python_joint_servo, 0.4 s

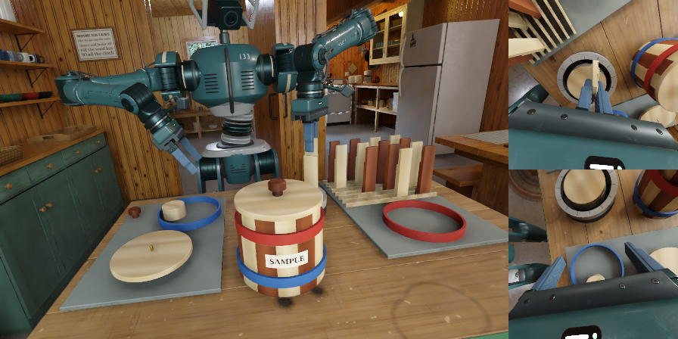R joints 86 53 -94 107 -72 58 137, 441 -119 171, 0 55 -84, 100 1 0, 110. L joints 112 35 -120 93 108 -73 98, 497 182 195, 0 0 -100, 74 -67 0, 8. Torso joints 480. Base. Camera 1155 -17 372, -95 7 -32, 10 99 -8
right.servo_j([1.496, 0.919, -1.637, 1.865, -1.264, 1.014, 2.386])
right.gripper.move(0.110)
left.servo_j([1.956, 0.614, -2.094, 1.625, 1.878, -1.270, 1.717])
left.gripper.move(0.008)
torso.move(0.480)
base.move(0.000, 0.000, 0.000)

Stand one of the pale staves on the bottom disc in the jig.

right.servo_j([1.497, 0.919, -1.636, 1.866, -1.263, 1.015, 2.388])
left.servo_j([1.953, 0.554, -2.101, 1.559, 1.907, -1.262, 2.007])
left.gripper.move(0.000)
torso.move(0.479)
